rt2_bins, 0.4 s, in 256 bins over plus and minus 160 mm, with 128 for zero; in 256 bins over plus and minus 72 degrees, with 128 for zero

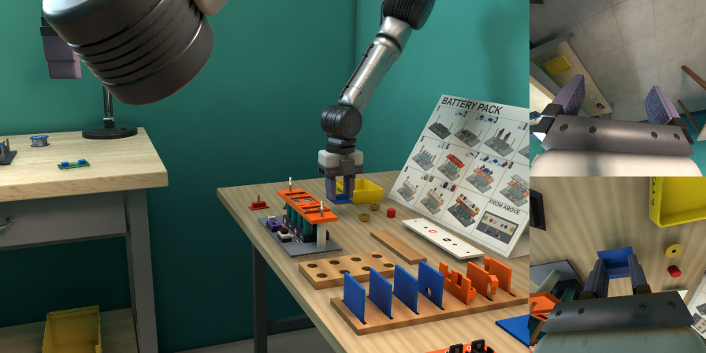R 171 -423 52, 0 0 -100, -88 -48 0, 33. L 442 193 394, 0 0 -100, 0 100 0, 94. Base. Camera 56 836 439, 22 -94 -26, -97 -23 -1

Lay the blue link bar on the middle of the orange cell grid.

0 153 196 172 128 128 129 193 128 128 128 128 128 128 0 128 128 128
